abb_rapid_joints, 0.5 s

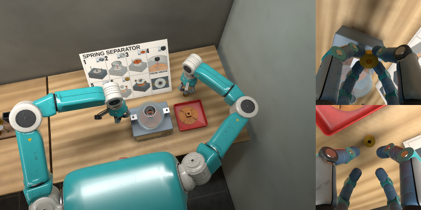R joints 67 73 -53 97 -89 96 -160, 482 -377 98, -1 0 -100, 95 30 -1, 36, tips 0 -25 123, 24 0 123, 0 25 123, -24 0 123. L joints 129 29 -94 96 -53 73 152, 362 -26 199, 0 0 -100, 37 93 0, 20, tips 0 17 122, 15 0 122, 0 -17 122, -18 0 122. Torso joints 353. Base. Camera -77 -110 1246, 39 -8 -92, -21 -98 -1
T_ROB_R: MoveAbsJ [67.1,73.1,-53.1,96.9,-88.9,95.7,-159.6], vmax, fine, tool0;
T_ROB_R: g_MoveTo 36.0;
T_ROB_R: Set_thumb [0.0,-24.8,123.2];
T_ROB_R: Set_index [24.4,0.0,122.7];
T_ROB_R: Set_middle [0.0,24.6,123.5];
T_ROB_R: Set_ring [-24.0,0.0,122.8];
T_ROB_L: MoveAbsJ [129.2,29.1,-94.5,96.0,-53.0,72.8,151.5], vmax, fine, tool0;
T_ROB_L: g_MoveTo 20.1;
T_ROB_L: Set_thumb [0.0,16.5,122.3];
T_ROB_L: Set_index [15.4,0.0,122.2];
T_ROB_L: Set_middle [0.0,-17.0,122.0];
T_ROB_L: Set_ring [-18.4,0.0,122.3];
Set_torso [353.3];
Set_base [0.0,0.0,0.0];

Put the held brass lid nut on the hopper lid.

T_ROB_R: MoveAbsJ [64.1,72.5,-53.9,97.3,-90.9,92.3,-161.0], vmax, fine, tool0;
T_ROB_R: g_MoveTo 36.4;
T_ROB_R: Set_thumb [0.0,-24.9,122.9];
T_ROB_R: Set_index [24.7,0.0,122.8];
T_ROB_R: Set_middle [0.0,24.7,123.0];
T_ROB_R: Set_ring [-24.4,0.0,122.9];
T_ROB_L: MoveAbsJ [129.6,24.3,-93.8,90.9,-52.3,73.6,151.7], vmax, fine, tool0;
T_ROB_L: g_MoveTo 5.3;
T_ROB_L: Set_thumb [0.0,0.2,113.1];
T_ROB_L: Set_index [-4.6,-4.0,110.3];
T_ROB_L: Set_middle [2.0,6.1,108.0];
T_ROB_L: Set_ring [1.6,-4.0,111.3];
Set_base [0.1,0.0,0.0];
